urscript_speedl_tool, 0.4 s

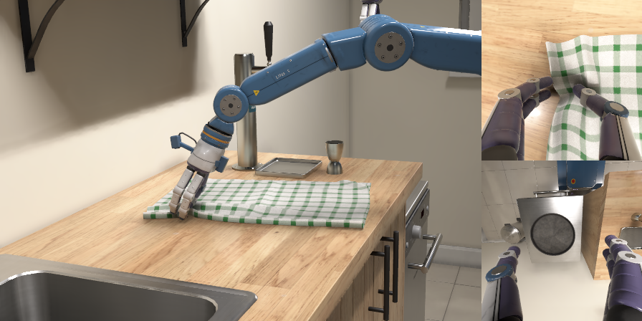R 374 114 1960, 0 100 0, -41 0 -91, 126, tips 0 -75 146, 12 74 147, -12 74 147. L -131 409 1306, -45 89 -3, 24 15 96, 32, tips 0 26 145, 12 -22 146, -12 -25 147. Camera 1340, -1 23 97, 100 4 0

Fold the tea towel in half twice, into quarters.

speedl(in_tool([0.000, 0.000, 0.000, 0.00, 0.00, 0.00]), a=5) # right
rq_move(0) # right
set_thumb([0.000, 0.000, 0.000]) # right
set_index([0.000, 0.000, 0.000]) # right
set_middle([0.000, 0.000, 0.000]) # right
speedl(in_tool([0.009, -0.003, -0.015, 0.00, 0.00, 0.00]), a=5) # left
rq_move(183) # left
set_thumb([0.000, 0.000, -0.001]) # left
set_index([0.000, 0.000, 0.000]) # left
set_middle([0.000, 0.000, 0.000]) # left
